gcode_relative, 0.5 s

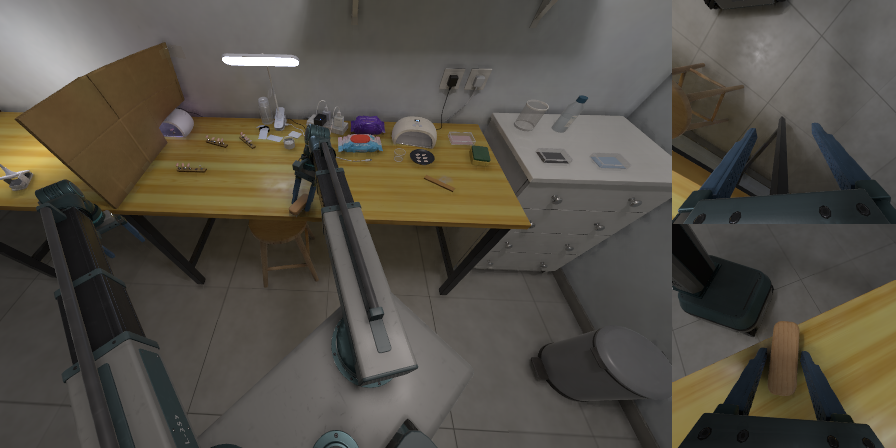R 528 -349 760, -13 48 -87, 97 25 0, 49. L 793 170 729, 0 0 -100, 0 100 0, 80. Camera 17 -50 1421, 44 -40 -80, -67 -74 0

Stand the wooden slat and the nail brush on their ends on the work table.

T1 G91 G1 X0.0 Y-0.6 Z-0.2 A0.3 B-0.2 C0.0 S39.0
